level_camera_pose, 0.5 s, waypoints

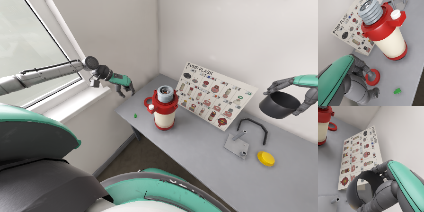R 449 310 255, -2 100 2, -38 -3 93, 88, tips 15 -4 125, 21 101 126, 4 96 126, -13 93 122, -28 97 106. L -184 424 412, 0 100 0, -97 0 -26, 17, tips 15 -25 124, 16 -69 125, 6 -44 74, -10 -40 66, -22 -39 60. Base. Head 19 48. Camera 1346, -2 79 62, 100 2 0
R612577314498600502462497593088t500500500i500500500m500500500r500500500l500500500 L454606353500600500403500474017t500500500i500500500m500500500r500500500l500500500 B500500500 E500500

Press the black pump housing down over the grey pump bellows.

R582572321498600502467497594072t502536500i498482503m501490500r500498500 L454606353500600500403500474016m500500499
